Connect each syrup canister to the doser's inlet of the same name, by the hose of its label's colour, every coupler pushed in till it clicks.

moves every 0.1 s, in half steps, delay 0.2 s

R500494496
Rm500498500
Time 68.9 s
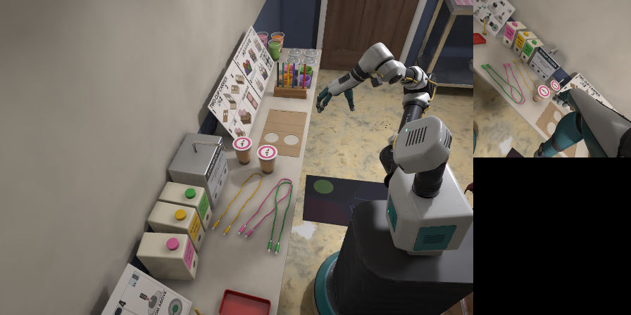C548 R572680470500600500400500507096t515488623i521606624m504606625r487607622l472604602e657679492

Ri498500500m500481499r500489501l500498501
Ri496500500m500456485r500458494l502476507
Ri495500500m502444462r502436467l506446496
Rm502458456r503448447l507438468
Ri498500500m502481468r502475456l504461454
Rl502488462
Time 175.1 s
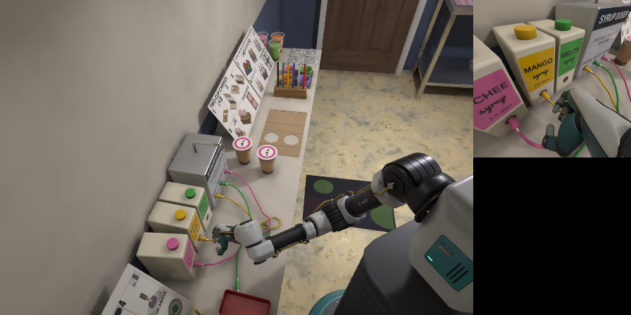C548 R454756373456584468459514590013t517528606i517567608m506543574r490540566l479539560e564721382

R517498477507462501500
R517498477505464502500
R517500477505464502500
R517500477507462501500
R517500477507462501500i500499499r500500499
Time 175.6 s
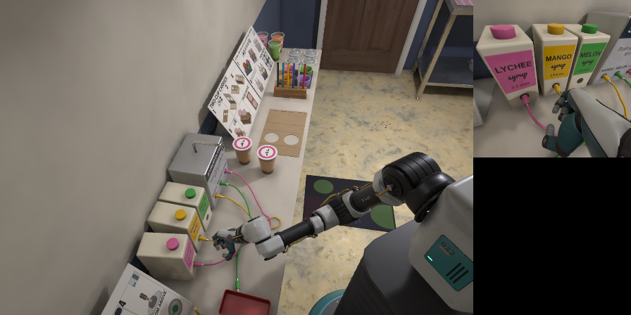C548 R459757366468586460431507572012t517528606i517566608m506543574r490540567l479539560e570720388

R515500478507464501500t500501500
R516500475506464503500
R516502475506462503500
R519506476507462501500
R518512474507462501500
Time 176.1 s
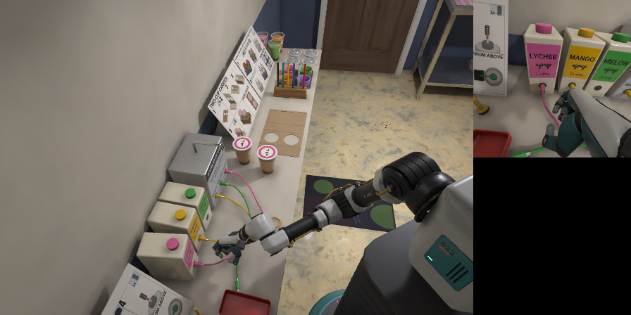C548 R463758360481588457410502544011t517528606i517566607m506543574r490540566l479539560e573719392

R519518472507464501500
R520522473507466501500
R518522474505468502500
R512516480503474501500
R509510486503484501500
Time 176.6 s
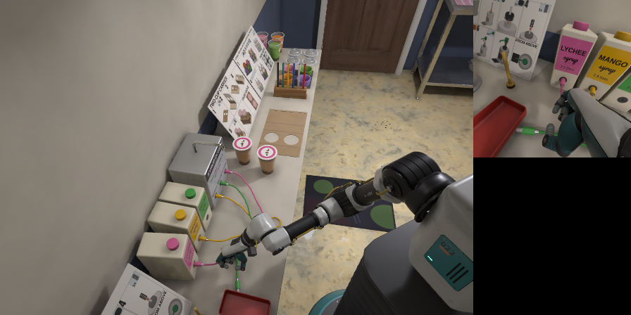C548 R468763353495591459401499512011t517528606i517566607m506543574r490540566l479539560e573719393

R503504494503492501500
hold
hold
R502496499
R503498496
R502504492499496498500
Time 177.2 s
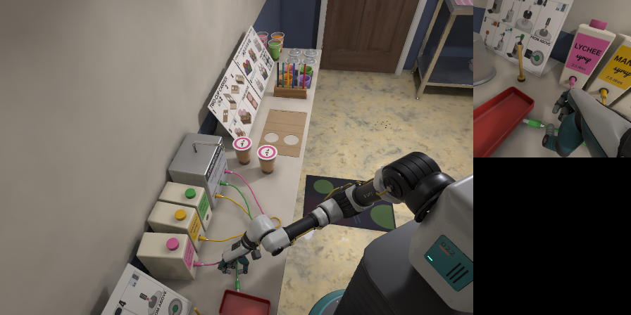C548 R469765352497592460400499504011t517528606i517566607m506543574r490540566l479539560e573719392

R503510485499490498500
R506518477500486500500
R510526472500484500500
R508526477499486498500
R505520484
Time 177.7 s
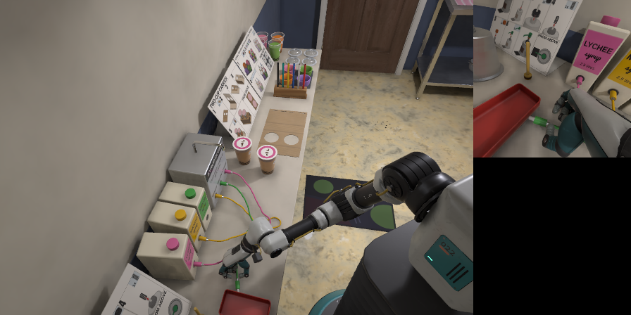C548 R471770348502591460400500495011t517528606i517566607m506543574r490540566l479539560e572720389

R503514489500498500500
R502510495
hold
hold
Rt500504500i500496500
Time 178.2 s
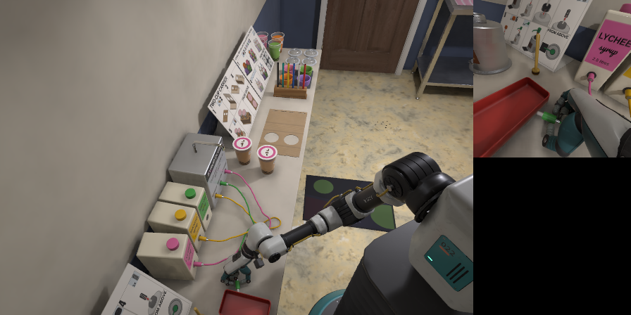C548 R471774345504591460400500491011t517528606i517566607m506543574r490540566l479539560e572721386

hold
Ri500496500m500501500
R501498497t500503500i500496500
Ri500496500
Rt500499500i500500501
Rt501505497i501494497m500500499r500500499l500500499
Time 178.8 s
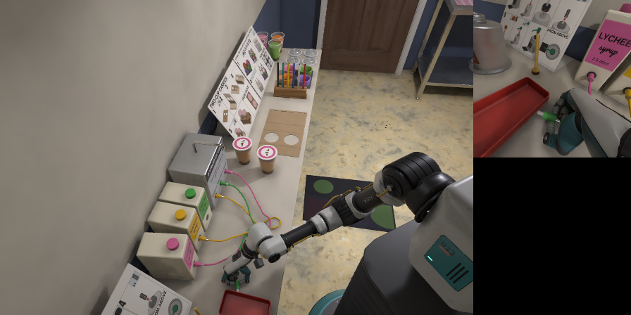C548 R471774345504591460400500491005t517533606i518561608m507544574r490540566l479539560e572721386

Rt502513493i503488492m500500497r500500497l501500497
Rt503518490i504483489
Rt502518490i503482489m500500497r500500497l501501497
R502496499m500500497r500500497l501500497
R501492502m500500497
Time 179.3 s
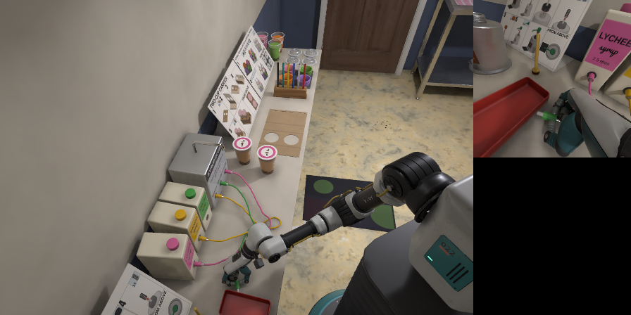C548 R471774345504591460400500491002t518534605i518559606m507544571r490540563l479539557e572721386

R500488504m500500497r500500497l500500498
R501478506m500500497r500500497l500500498
R500470509
R500462509m500500497r500501498l500501498
R499458507
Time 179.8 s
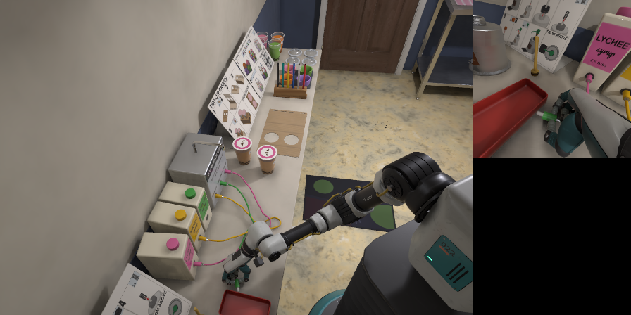C548 R471771347504591460400500491002t517535605i520559607m507544567r491540559l479539554e572720389

R500464504
R500474504m500501498r499501499l500501499
R501486502
R502494499500498500500
R501496497t503517490r500501499l500501499
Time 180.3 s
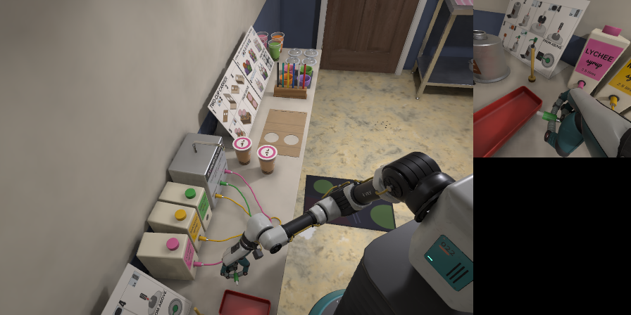C548 R471763349504591460400500491002t517535605i520559607m507544564r490541557l479541552e571718394

hold
hold
hold
R499498498
hold
hold
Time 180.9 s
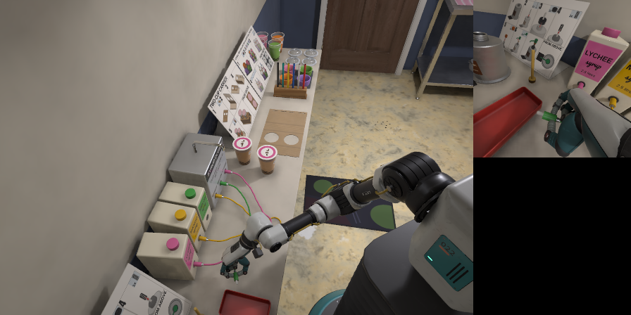C548 R471762349504591460400500491002t517535605i520559607m507545563r490542556l478542551e571718394

hold
R501496502500506500500
R500492504500514500500
R499486512499522498500
R498480517497530499500
R497476520497534499500
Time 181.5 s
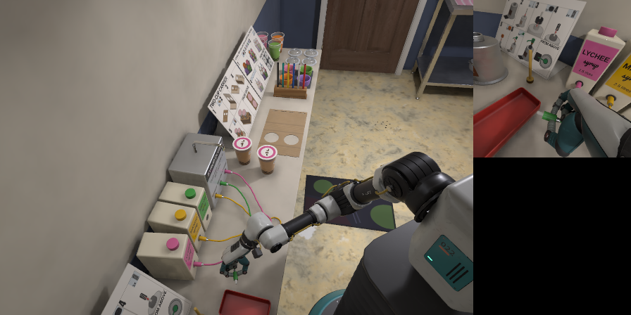C548 R471762350501591459400500498002t517535605i520559607m507545563r490542556l478542551e572718394

R497476520497536499500
R496476518497538499500
R496478518499538498500
R495478521499538498500
R495478521497538499500
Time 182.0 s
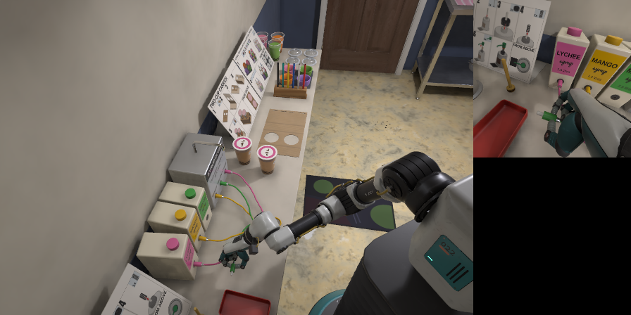C548 R469756355489590458405502530002t517535605i520559607m507545563r490542556l478542551e575719394

R494482526497538499500
R490488533497538499500
R489490535497538499500
R489492538499538498500
R489492538499538498500
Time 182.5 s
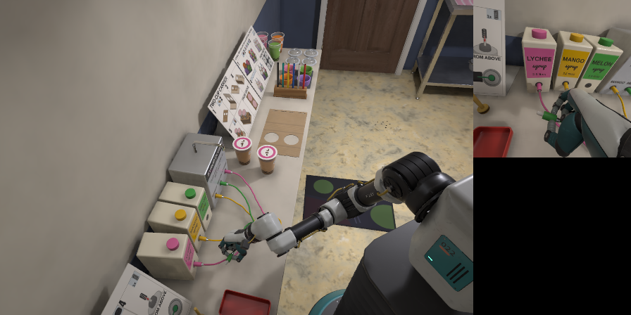C548 R467752363475589462421504562002t517535605i520559607m507545563r490542556l478542551e575720392

R489492538499538498500
R489492538497538499500
R488492536497536499500
R489494538499538498500
R491496539499538498500
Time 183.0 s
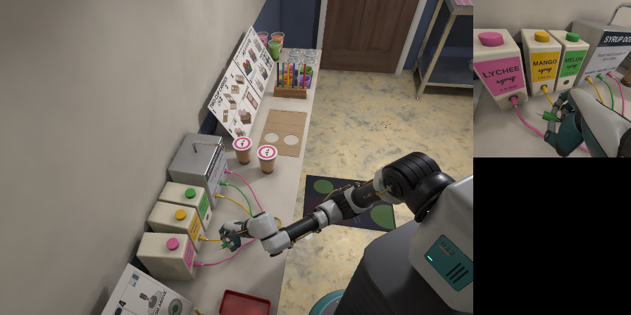C548 R463750375464588470448507585002t517535605i520559607m507545563r490542556l478542551e570719390

R493502538497538499500
R495504537497538499500
R495504537496538497500
R496504539498538496500
R494506540499538498500
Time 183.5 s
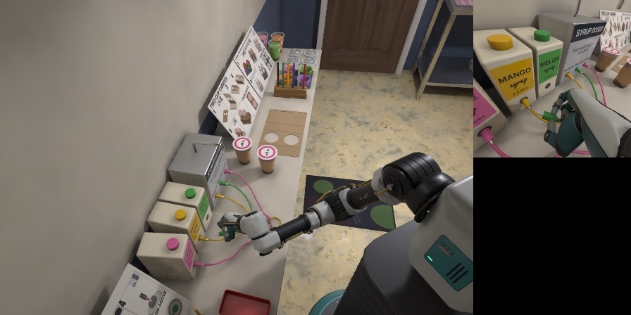C548 R461751386457588482481510598002t518535605i520559607m507545563r490542556l478542551e564718388

R493508538499538498500
R491514541497538499500
R489520542497536499500
R484530543499534498500
R479534536499528498500
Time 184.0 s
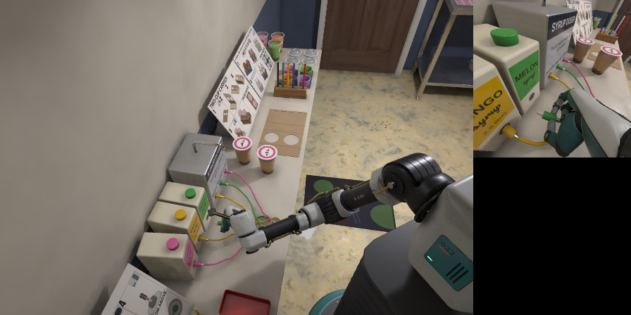C548 R459755398454589496516513598002t518535605i520559607m507545563r490542556l478542551e555716385

R477532524500518500500
R478524514500510500500
R486514508
R491504505
hold
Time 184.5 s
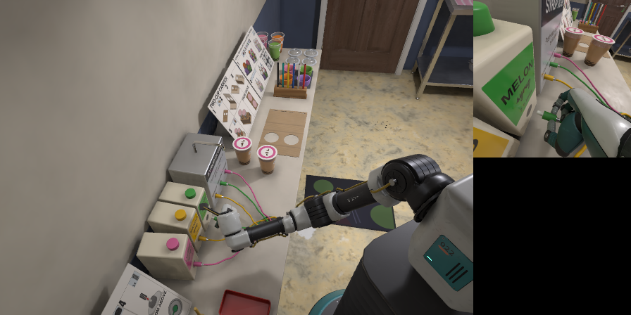C548 R453764406455589504535514593002t518535605i520559607m507545563r490542556l478542551e546713380

hold
R502496499
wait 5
R504496498
hold
hold
hold
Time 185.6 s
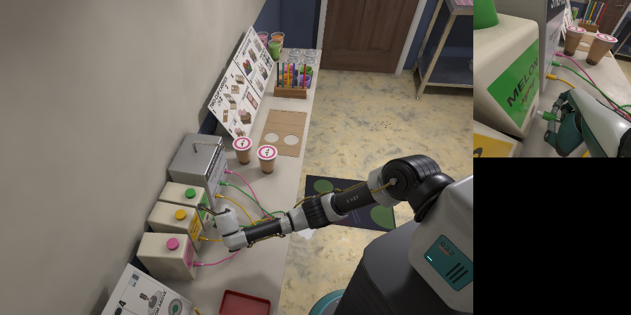C548 R452764406455589504534513593002t518535605i520559607m507545563r490542556l478542551e545713379

R500496500
R497496499500498500500
R493496499
R491496500501498502500
R491496500
R491496500500498500500
R493496499
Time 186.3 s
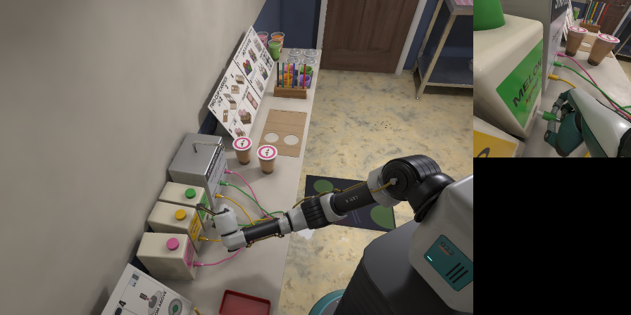C548 R450764406454589503533513593002t517535605i520559607m507545563r490542556l478542551e544712378

R494494501499502503500
R493490499
R493488499501504502500
hold
hold
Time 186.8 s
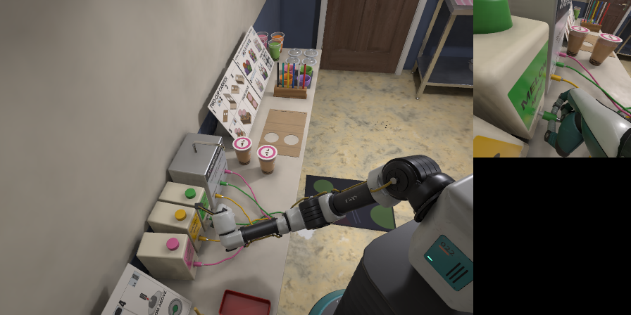C548 R449764407454589503534514593002t517535605i519559607m507545563r490542556l478542551e542711378

R497492499501500502500
hold
hold
hold
R496492497
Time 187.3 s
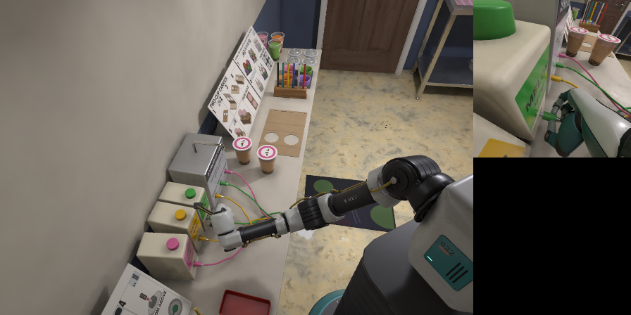C548 R448764407454589504535514593002t517535605i519559608m507545563r490542556l478542551e541711377

R493492499500500504500
R490492499
R486490499503500505500
R484490500503500505500
R482490501
R479490500501500506500
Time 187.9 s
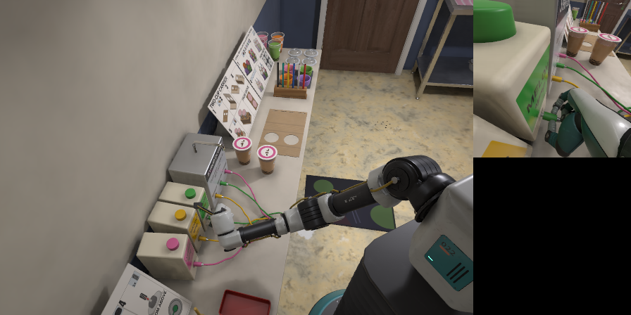C548 R447764407452588506535513593002t516535605i519559608m507545563r490542556l478542551e541711376

R479490500
R483490498501498506500t504518490i503481488r500501500
R480490497
hold
hold
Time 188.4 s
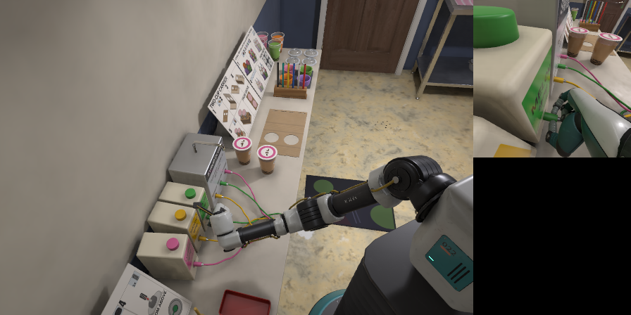C548 R445763408449586506535514593002t515535605i519560607m507545563r490542556l478542551e540710376

R486492496
R491490496i504481489
R493490495t505511494i503487492m500499502r500499502l500499501
Rt504501500i501498497m500499506r500499504l501498505
Rt503493502i499507500m500497509r500498508l500499506
